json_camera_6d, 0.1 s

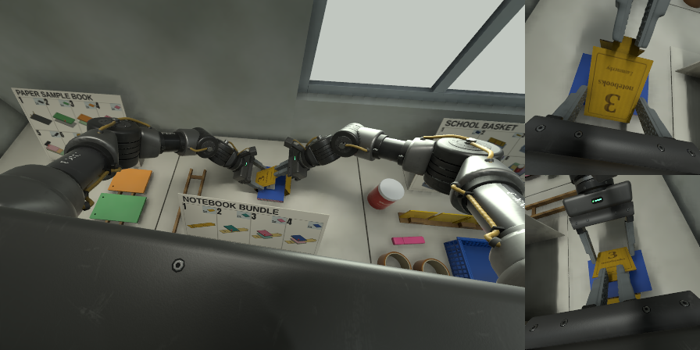R 57 -14 795, -64 29 72, 12 -88 46, 15. L -3 11 858, 68 42 60, -13 88 -47, 79. Base. Head 9 62. Camera 823, 0 -47 -88
{"right": {"position": [0.057, -0.014, 0.795], "rotation": [-0.762, -0.384, -0.521, 0.124, -0.877, 0.464], "gripper": 0.015}, "left": {"position": [-0.003, 0.011, 0.858], "rotation": [0.719, -0.242, -0.651, -0.127, 0.876, -0.466], "gripper": 0.079}, "base": [0.000, 0.000, 0.000], "head": [0.149, 1.081]}

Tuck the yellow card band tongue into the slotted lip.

{"right": {"position": [0.060, -0.012, 0.799], "rotation": [-0.758, -0.390, -0.523, 0.124, -0.873, 0.471], "gripper": 0.015}, "left": {"position": [-0.003, 0.011, 0.858], "rotation": [0.720, -0.244, -0.650, -0.128, 0.874, -0.469], "gripper": 0.074}, "base": [0.000, 0.000, 0.000], "head": [0.149, 1.081]}
